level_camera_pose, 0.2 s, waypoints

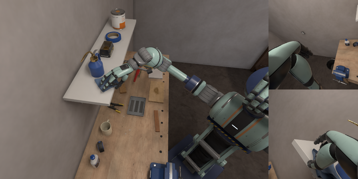R -101 581 507, -41 89 -21, -78 -46 -42, 24, tips 15 35 125, 21 108 123, 5 39 108, -13 109 121. L 378 355 280, 0 100 0, 81 0 59, 96, tips 15 12 123, 21 -106 124, 4 -106 125, -13 -107 122. Camera 1144, 0 76 64, 100 0 0
R475645377459589479422454458024t500500500i500500500m500500500r500500500 L594589320500600500581500559096t500500500i500500500m500500500r500500500

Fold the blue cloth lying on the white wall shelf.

R475645377459589479422454458032t500488499m500499500r500501500 L595589320500600500581500559096
